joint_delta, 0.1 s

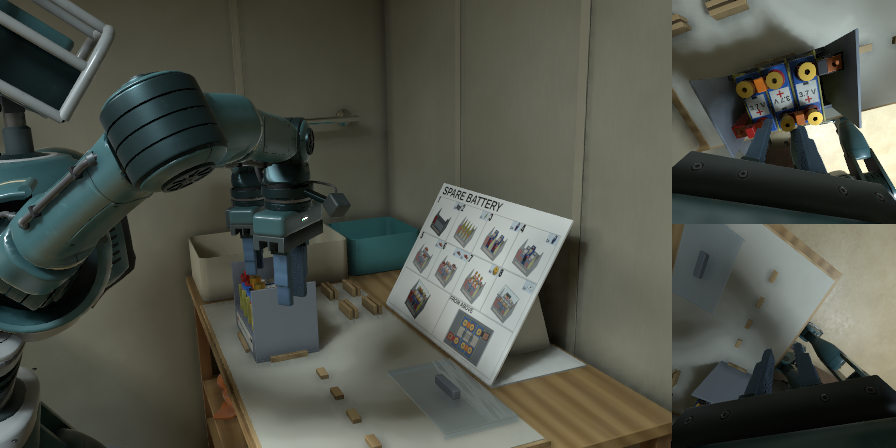R joints 138 50 -125 120 -61 81 104, 366 -209 1000, -2 1 -100, -71 -70 1, 28. L joints 99 41 -91 117 99 -91 -133, 384 130 942, 0 -1 -100, -49 -87 1, 32. Torso joints 323. Base. Camera 158 -999 1289, 32 92 -23, 94 -34 -5

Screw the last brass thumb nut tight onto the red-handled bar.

L526549487489525513645504 B500500500
